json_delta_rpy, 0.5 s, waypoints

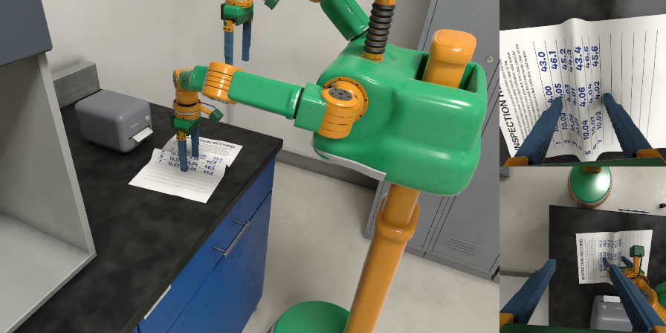R 376 -33 261, 0 0 -100, 0 100 0, 80. L 449 94 13, 1 0 -100, -14 99 0, 61. Camera -62 835 610, 34 -75 -57, -90 -44 4

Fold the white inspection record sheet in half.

{"right": {"position": {"x": 1.7, "y": 0.2, "z": -0.3}}, "left": {"position": {"x": 0.3, "y": -0.2, "z": -6.2}, "rotation": {"roll": -0.5, "pitch": 0.1, "yaw": 0.0}, "grip": 0.54}}
